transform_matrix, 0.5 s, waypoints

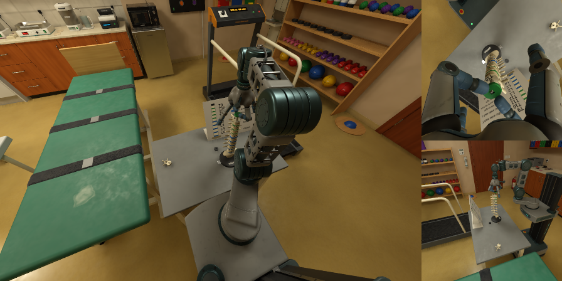R 440 -178 392, 0 0 -100, 100 7 0, 20, tips 0 -19 127, 102 0 154, 0 20 126, -102 0 153. Base. Head -22 52. Camera 10 135 855, 58 -23 -78, -37 -93 0
matrix: -0.067 0.998 0.003 0.440 0.998 0.067 0.001 -0.178 0.001 0.003 -1.000 0.392; gripper: 0.020; thumb: 0.000 -0.019 0.127; index: 0.102 0.000 0.154; middle: 0.000 0.020 0.126; ring: -0.102 0.000 0.153
base: 0.000 0.000 0.000
head: -0.380 0.899

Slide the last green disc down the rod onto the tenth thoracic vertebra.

matrix: -0.067 0.998 0.003 0.440 0.998 0.067 0.001 -0.178 0.001 0.003 -1.000 0.387; gripper: 0.018; thumb: 0.000 -0.019 0.126; middle: 0.000 0.019 0.125
